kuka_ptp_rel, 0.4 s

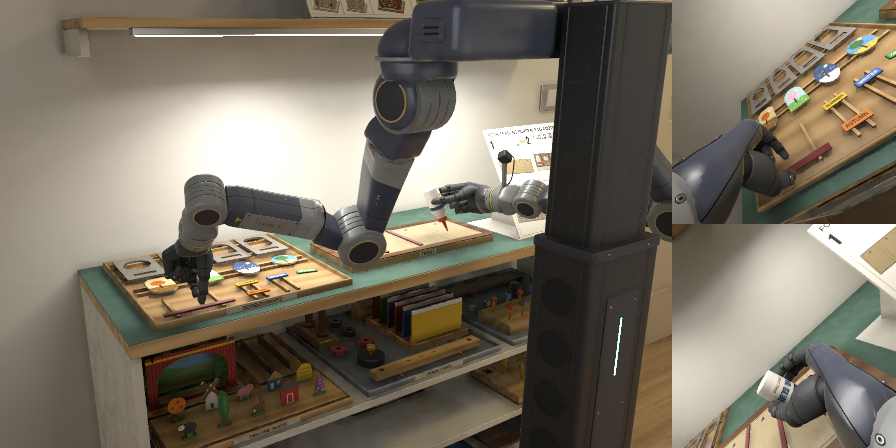R joints -47 -35 35 112 -13 -3 115, 453 -170 959, 62 75 -22, 77 -64 0, 32, tips 15 20 125, 24 67 125, 6 68 125, -10 43 56, -21 41 51. L joints 9 31 68 96 8 -100 -75, 368 482 884, 2 0 -100, -100 1 -2, 7, tips 15 -31 124, 15 -63 125, 7 -44 74, -9 -40 66, -21 -39 60. Torso joints 627. Base. Camera -711 851 1337, 82 -51 -28, -53 -85 -1

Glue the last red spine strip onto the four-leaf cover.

R: GRIP(17.7)
L: PTP_REL {A1 -1.09, A2 -1.66, A3 1.00, A4 -0.87, A5 1.31, A6 1.96, A7 -0.23}
